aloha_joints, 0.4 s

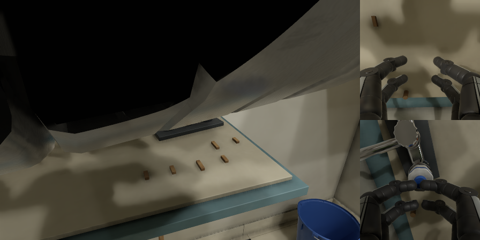R joints -30 43 30 23 140 119 -6, 597 99 130, 0 0 -100, -100 8 0, 4, tips 18 -12 131, 18 8 131, -18 9 131, -18 -10 131. L joints 14 -22 81 53 59 -147 -46, 465 298 139, 0 0 -100, 0 100 0, 42, tips 18 29 146, 18 -29 147, -18 -29 146, -18 29 147. Torso joints 794. Base. Camera -35 187 336, 89 -21 -41, -24 -97 -3
[0.251, -0.392, 1.422, 0.930, 1.028, -2.560, -0.796, 0.33, 0.018, 0.029, 0.146, 0.018, -0.029, 0.147, -0.018, -0.029, 0.146, -0.018, 0.029, 0.147, -0.522, 0.754, 0.522, 0.409, 2.436, 2.077, -0.101, 0.03, 0.018, -0.012, 0.131, 0.018, 0.008, 0.131, -0.018, 0.009, 0.131, -0.018, -0.010, 0.131, 0.794, 0.000, 0.000, 0.000]

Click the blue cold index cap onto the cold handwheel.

[0.251, -0.380, 1.415, 0.921, 1.026, -2.558, -0.797, 0.34, 0.018, 0.029, 0.146, 0.018, -0.029, 0.146, -0.018, -0.029, 0.147, -0.018, 0.029, 0.146, -0.520, 0.769, 0.473, 0.410, 2.461, 2.033, -0.078, 0.00, 0.018, -0.007, 0.130, 0.018, 0.004, 0.131, -0.018, 0.004, 0.131, -0.018, -0.005, 0.131, 0.794, 0.000, 0.000, 0.000]
